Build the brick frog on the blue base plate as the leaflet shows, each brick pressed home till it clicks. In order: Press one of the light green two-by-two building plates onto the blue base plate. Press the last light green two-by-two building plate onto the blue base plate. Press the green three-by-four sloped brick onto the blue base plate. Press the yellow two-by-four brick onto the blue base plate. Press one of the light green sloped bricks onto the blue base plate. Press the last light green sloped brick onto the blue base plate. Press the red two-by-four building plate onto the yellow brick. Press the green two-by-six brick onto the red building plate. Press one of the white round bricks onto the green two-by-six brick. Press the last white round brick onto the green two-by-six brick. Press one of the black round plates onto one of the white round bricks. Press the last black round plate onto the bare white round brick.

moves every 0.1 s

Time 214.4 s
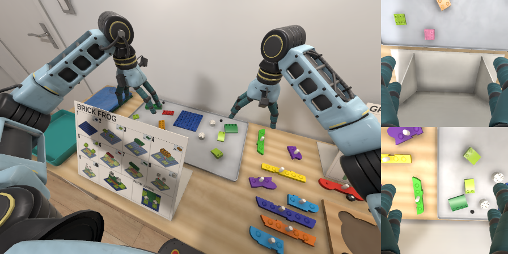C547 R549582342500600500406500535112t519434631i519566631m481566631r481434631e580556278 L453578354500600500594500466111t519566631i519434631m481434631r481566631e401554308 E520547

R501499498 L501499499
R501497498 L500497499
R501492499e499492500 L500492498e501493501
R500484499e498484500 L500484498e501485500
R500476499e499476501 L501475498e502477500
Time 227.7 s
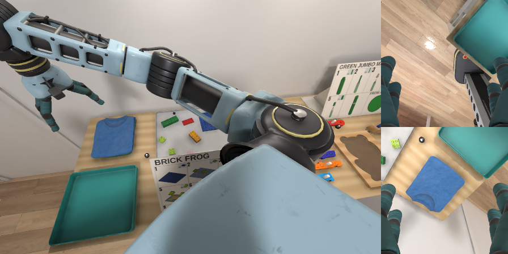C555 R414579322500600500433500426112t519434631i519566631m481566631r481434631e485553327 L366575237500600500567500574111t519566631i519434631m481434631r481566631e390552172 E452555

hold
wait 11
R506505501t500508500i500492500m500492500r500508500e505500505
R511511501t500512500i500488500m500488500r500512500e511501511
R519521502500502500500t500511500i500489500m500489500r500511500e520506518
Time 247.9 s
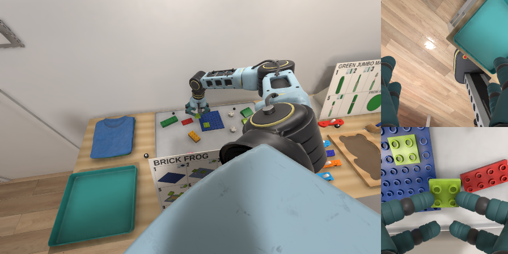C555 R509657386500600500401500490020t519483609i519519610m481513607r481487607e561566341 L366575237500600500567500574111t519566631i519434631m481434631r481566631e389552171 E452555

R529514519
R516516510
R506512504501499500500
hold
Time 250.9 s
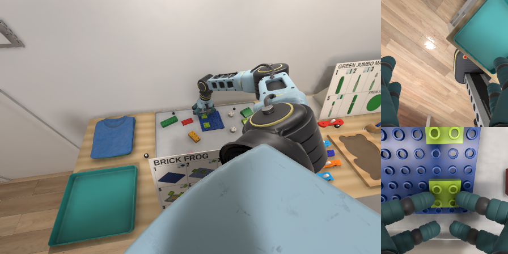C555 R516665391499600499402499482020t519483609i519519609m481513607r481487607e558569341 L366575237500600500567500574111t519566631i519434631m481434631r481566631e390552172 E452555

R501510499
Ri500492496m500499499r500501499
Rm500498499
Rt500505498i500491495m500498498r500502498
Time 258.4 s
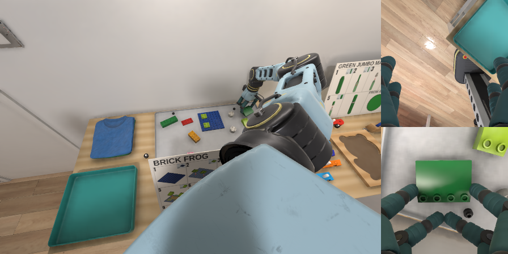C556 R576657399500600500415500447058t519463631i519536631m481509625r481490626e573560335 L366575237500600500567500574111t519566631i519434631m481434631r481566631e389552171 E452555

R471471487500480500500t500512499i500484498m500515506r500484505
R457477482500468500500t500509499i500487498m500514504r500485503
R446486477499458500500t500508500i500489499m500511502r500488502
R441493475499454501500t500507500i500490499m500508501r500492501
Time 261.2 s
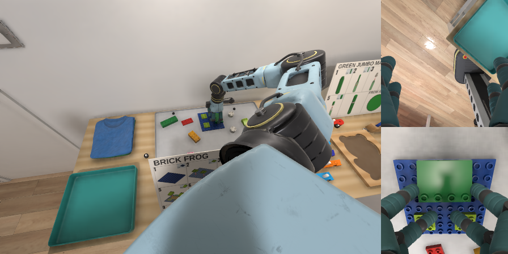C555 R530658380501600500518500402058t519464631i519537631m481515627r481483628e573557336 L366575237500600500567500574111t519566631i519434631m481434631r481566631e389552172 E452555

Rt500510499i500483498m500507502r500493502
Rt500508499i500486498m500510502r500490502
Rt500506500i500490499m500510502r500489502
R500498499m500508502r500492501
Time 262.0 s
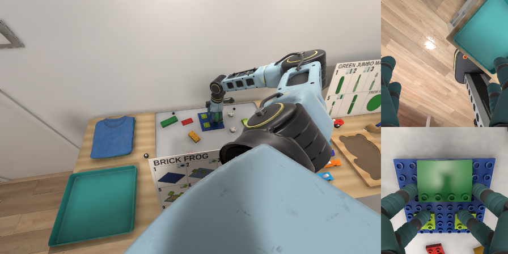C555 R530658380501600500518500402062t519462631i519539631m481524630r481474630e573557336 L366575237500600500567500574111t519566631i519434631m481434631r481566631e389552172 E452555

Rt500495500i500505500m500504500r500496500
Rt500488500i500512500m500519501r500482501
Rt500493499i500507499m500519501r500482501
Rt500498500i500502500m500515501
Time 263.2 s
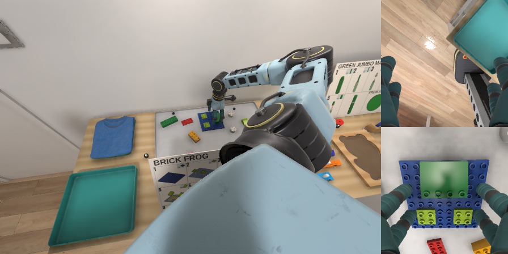C555 R532654380501600500518500402076t519454631i519546631m481545631r481455631e574554335 L366575237500600500567500574111t519566631i519434631m481434631r481566631e389552172 E452555

R505499500
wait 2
R500499499
hold
Rt500511500i500489500m500488500r500512500
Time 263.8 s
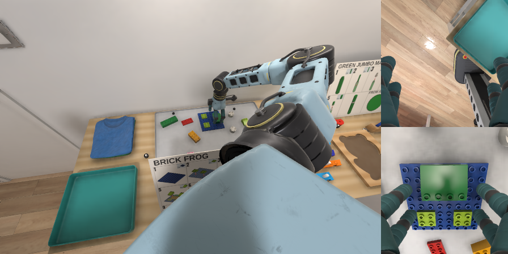C555 R532654380501600500518500402076t519454631i519546631m481545631r481455631e575554335 L366575237500600500567500574111t519566631i519434631m481434631r481566631e389552172 E452555

Rt500512500
Rt500511500i500489500m500488500r500512500
Rt500512500i500488500m500488500r500512500
Rt500512500i500488500m500488500r500512500
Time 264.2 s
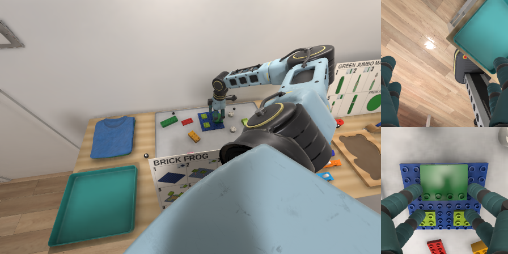C555 R532654380501600500518500402049t519468631i519533631m481532631r481468631e575554335 L366575237500600500567500574111t519566631i519434631m481434631r481566631e389552172 E452555

Rt500512500i500488500m500488500r500512500
Rt500513500i500487500m500488500r500512500
Rt500513500i500487500m500488500r500512500
Rt500506500i500489500m500492500r500507500
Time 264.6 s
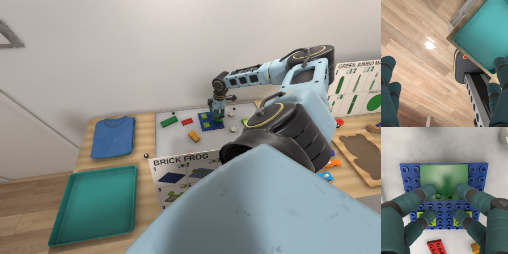C555 R532654380501600500518500402018t519485632i519518632m481518631r481482631e575554335 L366575237500600500567500574111t519566631i519434631m481434631r481566631e389552172 E452555

Rt500504500i500494500m500494500r500505500
Rt500503499i500496499m500496499r500504499
Rt500508497i500491496m500491496r500510496
R500500499t500501500i500499500m500498500r500502500
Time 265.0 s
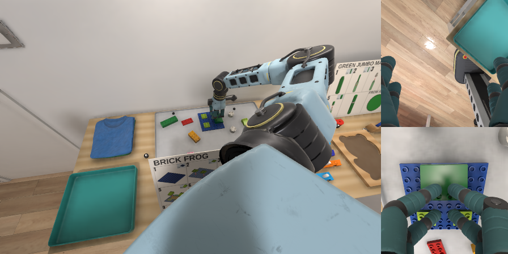C555 R532654380501600500518500402004t519491630i519510630m481510630r481489630e575554335 L366575237500600500567500574111t519566631i519434631m481434631r481566631e389552172 E452555

R500502499
R500505499
R500508499
R500510499t500499500m500501500
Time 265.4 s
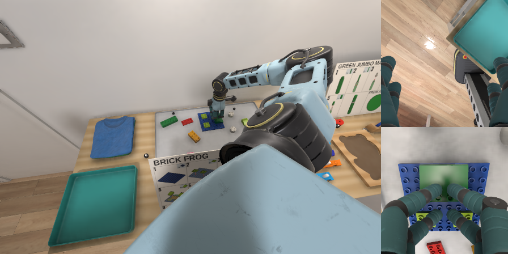C555 R532656380501600500518500402005t519490631i519511631m481511631r481489631e574555335 L366575237500600500567500574111t519566631i519434631m481434631r481566631e389552172 E452555

R501511499
R501514499
R501517499
R500517499
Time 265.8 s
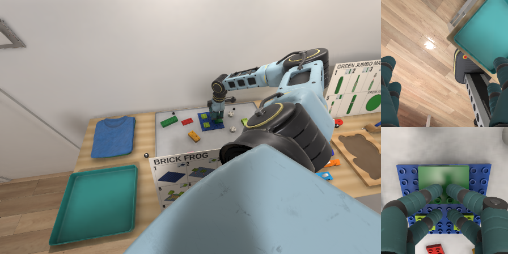C555 R532657381501600501518501402003t518490630i519510630m481511631r481489631e574557337 L366575237500600501567499574111t519566631i519434631m481434631r481566631e389552173 E452555

Rt500498501
R501515499t500498502i500502502
Rt500500501i500500501m500496499r500504499
Rt500503499i500495498m500492496r500509496
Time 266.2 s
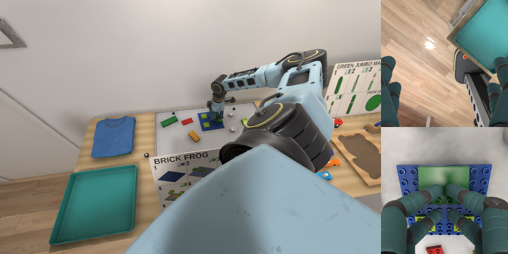C555 R532657382502600502518501402003t518491630i519509629m481511631r481490631e573557337 L366575238500600501567499574111t519566631i519434631m481434631r481566631e389552174 E452555

Rt500506498i500490496m500488494r500513494
Ri500492497m500491496r500509496
Ri500492498m500490496r500510496
Rt500505499i500490496m500488494r500512494
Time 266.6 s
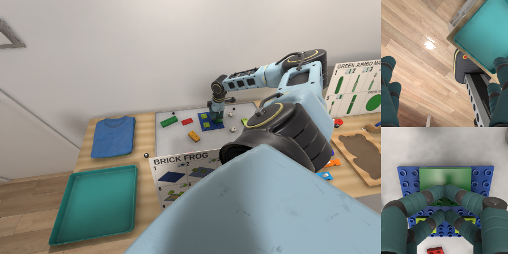C555 R532658381502600502518501402000t518494628i519506627m481506629r481495629e573557337 L366575238500600501567499574111t519566631i519434631m481434631r481566631e389552173 E452555

R500509497
R500505498r500511494
R500502498i500492497m500489495
R500500498t500504499r500510495
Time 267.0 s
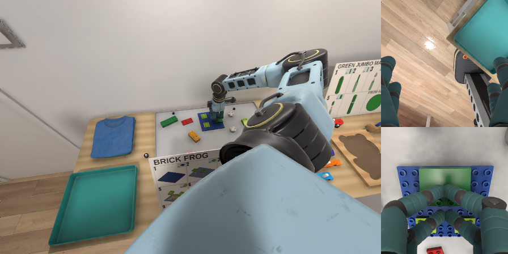C555 R532658381502600501518501402000t519494628i519505628m481506629r481495629e573557336 L366575237500600500567500574111t519566631i519434631m481434631r481566631e389552172 E452555

R500498497m500490495
R499496497t500503499i500494497m500491496r500508496
R499493498t500502500i500495498m500493497r500506497
R500491499t500496503i500506503m500505502r500494502
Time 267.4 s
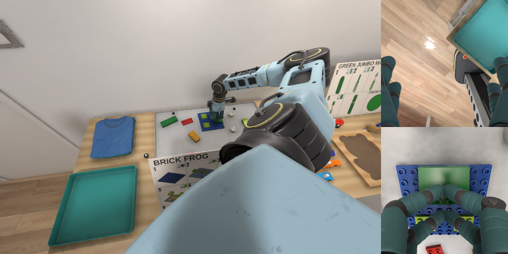C555 R532657379501600500518500402000t519493629i519505628m481506629r481495629e574556335 L366575237500600500567500574111t519566631i519434631m481434631r481566631e389552172 E452555

R503493500
R505497500
R505502500i500502501
R504504499
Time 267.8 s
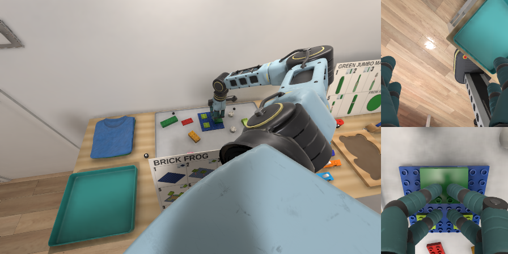C555 R533655380501600500518500402005t519490631i519511631m481511631r481489631e575554335 L366575237500600500567500574111t519566631i519434631m481434631r481566631e389552172 E452555

R502507499
R501509499
R500514499
R500517499t500499500
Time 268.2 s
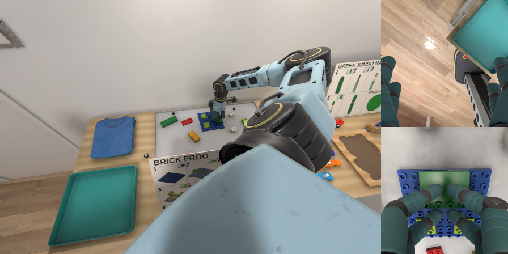C555 R534657380501600500518500402004t519490631i519511631m481511631r481489631e574556335 L366575237500600500567500574111t519566631i519434631m481434631r481566631e389552172 E452555

R500517499
hold
R500513500t500498501i500501502
R500508500t500498502
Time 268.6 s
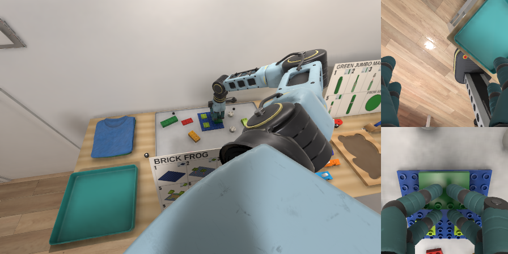C555 R534658382502600501518501402004t519490630i519510629m481511631r481489631e574557337 L366575238500600501567499574111t519566631i519434631m481434631r481566631e389552174 E452555

R500504499
R500500499i500502502
R500497499t500497502i500502502
R500494499i500503502
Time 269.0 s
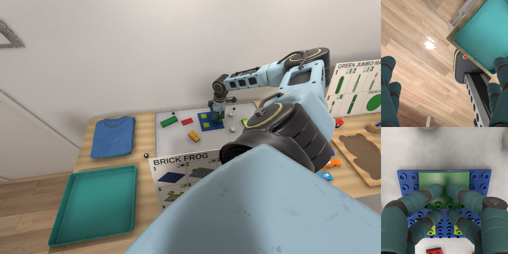C555 R533657380502600500518500402004t519490631i519510631m481511631r481489631e574556335 L366575237500600500567500574111t519566631i519434631m481434631r481566631e389552172 E452555

R498493499i500503502
R497493498i500501501
R497498498t500501499i500499499
R498503498
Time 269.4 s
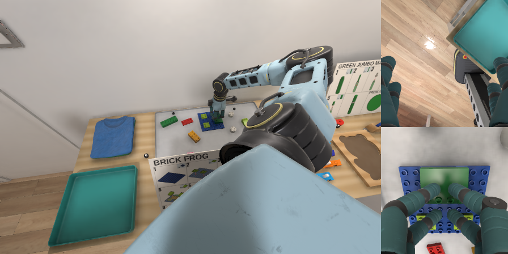C555 R533656380501600500518500402008t519488632i519512632m481511631r481489631e575555335 L366575237500600500567500574111t519566631i519434631m481434631r481566631e389552172 E452555

R500509499
R501513499
R501514500
R500517499
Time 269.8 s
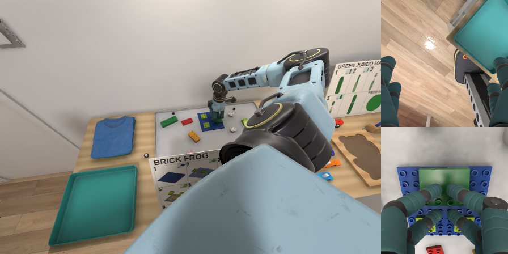C555 R533657381501600501518500402004t519490630i519510630m481511631r481489631e574556336 L366575237500600501567499574111t519566631i519434631m481434631r481566631e389552172 E452555

R500517499
hold
Rt500499502i500502502
Ri500502503
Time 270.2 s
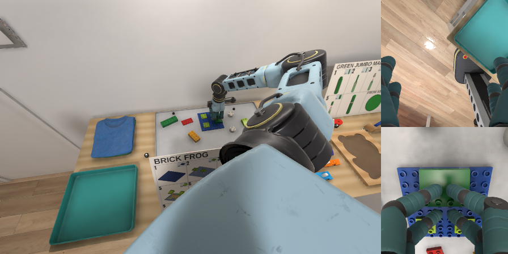C555 R533658382502600502518501402003t519490630i519510629m481511631r481489631e573557337 L366575238500600501567499574111t519566631i519434631m481434631r481566631e389552174 E452555

R500516499
Rt500497503i500503503
R500513499t499496503i500504504
R500509499
R500505499t499495503i500505504
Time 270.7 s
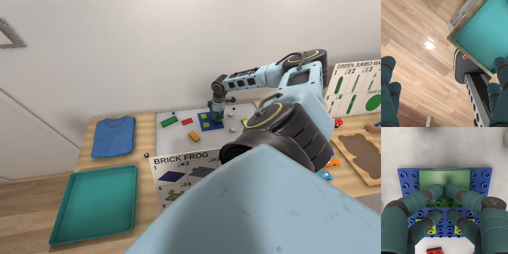C555 R533657381502600501518501402001t519491631i519508630m481511631r481489631e573557337 L366575238500600501567499574111t519566631i519434631m481434631r481566631e389552174 E452555

R499503499i500506504
R499501499t500494502i500507503
R499499499t500494502
R499497498t500494502i500508503
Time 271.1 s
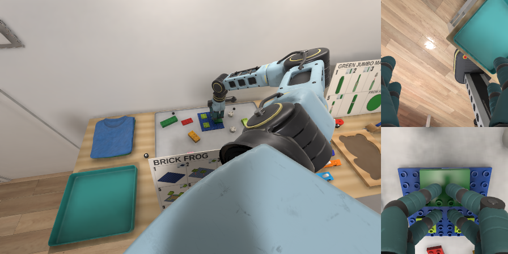C555 R533657380502600500518500402005t519488632i519510632m481511631r481489631e574556335 L366575237500600500567500574111t519566631i519434631m481434631r481566631e389552172 E452555

R499494498
R502494499
R505496500t500501499i500503500
R507500500t500503498i500497498
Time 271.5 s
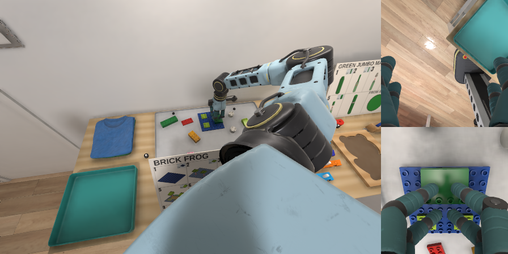C555 R533655380501600500518500402014t519486632i519516634m481511631r481489631e575555335 L366575237500600500567500574111t519566631i519434631m481434631r481566631e389552172 E452555

R505503500t500504498i500496497
R502506500i500496498
R500508499
R500511499
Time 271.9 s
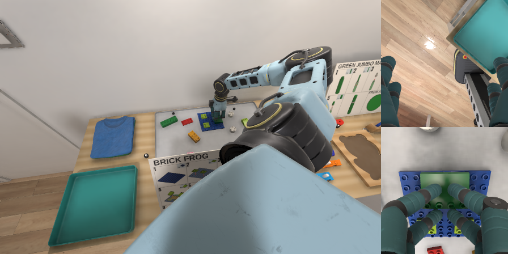C555 R534657380501600500518500402006t519489631i519512631m481511631r481489631e574555335 L366575237500600500567500574111t519566631i519434631m481434631r481566631e389552172 E452555

R500517498
R500520498
R500520499
R501518499m500502503r500499502
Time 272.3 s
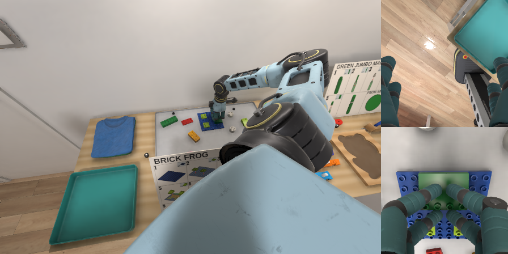C555 R534658382500600501518501402004t519490630i519510630m481510630r481490630e574557337 L366575238500600501567499574111t519566631i519434631m481434631r481566631e389552174 E452555

R500511500r500499502
R500506500t500499501
R500502500m500503502r500498502
R500498500i500502502m500503502r500497502
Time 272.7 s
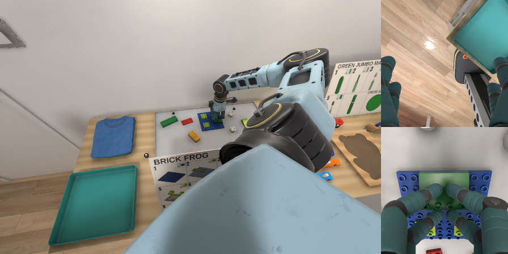C555 R534658381501600500518500402004t519490631i519510630m481510631r481491631e574556336 L366575237500600500567500574111t519566631i519434631m481434631r481566631e389552173 E452555

R500494499t499498501m500503502
R500492499t499498501i500502501
R498492498
Rt500501500m500500499r500500499
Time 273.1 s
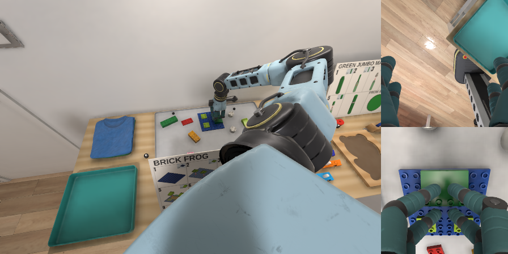C555 R533656380501600500518500402007t518488632i519512632m481512633r481488632e575555335 L366575237500600500567500574111t519566631i519434631m481434631r481566631e389552172 E452555

R498500498t500501500i500499500m500499499r500501499
R499506499m500499499
R500512499m500499499
R501514499
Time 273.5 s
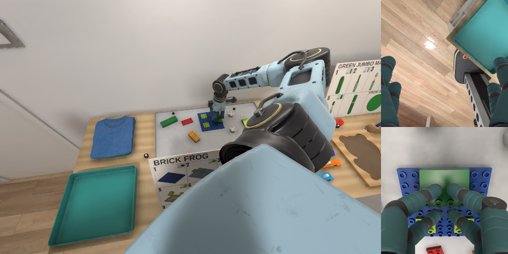C555 R533657380501600500518500402005t518490631i519510631m481511631r481489631e574556335 L366575237500600500567500574111t519566631i519434631m481434631r481566631e389552172 E452555

R501515498
R500516497i500501500
Rt501498500
hold
